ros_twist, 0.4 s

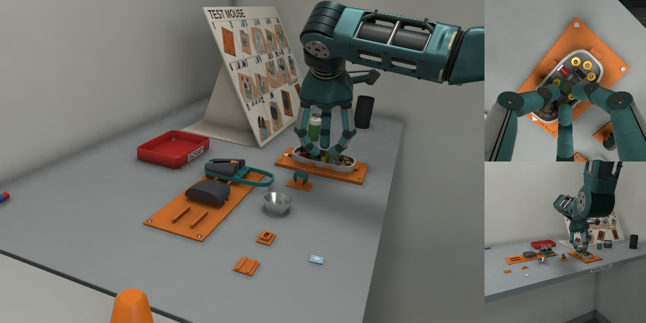R 237 -349 45, -18 -9 -98, 48 86 -17, 18, tips 0 -16 153, 15 9 153, -16 9 153. Base. Camera 633 317 307, -31 -87 -38, -95 30 8

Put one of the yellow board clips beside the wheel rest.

twist: {linear: {x: -0.001, y: 0.003, z: -0.018}, angular: {x: 0.00, y: 0.00, z: 0.00}}
gripper: {position: 0.018}
thumb: {thumb_x: 0.000, thumb_y: 0.000, thumb_z: 0.000}
index: {index_x: 0.000, index_y: 0.000, index_z: 0.000}
middle: {middle_x: 0.000, middle_y: 0.000, middle_z: 0.000}
cmd_vel: {linear: {x: 0.000, y: 0.000}, angular: {z: 0.000}}
